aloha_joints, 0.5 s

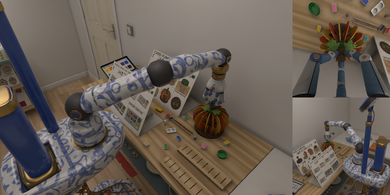R joints 40 65 52 52 -47 79 -77, 643 -207 185, 0 0 -100, 23 97 0, 16, tips 0 -16 146, 14 9 146, -14 8 146. Torso joints 590. Base. Camera -58 -645 821, 45 66 -60, 80 -60 -6
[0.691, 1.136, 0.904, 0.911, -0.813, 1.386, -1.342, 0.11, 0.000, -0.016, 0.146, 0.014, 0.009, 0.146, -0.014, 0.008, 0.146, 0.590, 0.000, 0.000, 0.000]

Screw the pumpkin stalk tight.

[0.674, 1.124, 0.850, 0.911, -0.766, 1.365, -1.065, 0.01, 0.000, 0.003, 0.135, -0.012, -0.006, 0.128, 0.010, -0.004, 0.130, 0.589, 0.000, 0.000, 0.000]
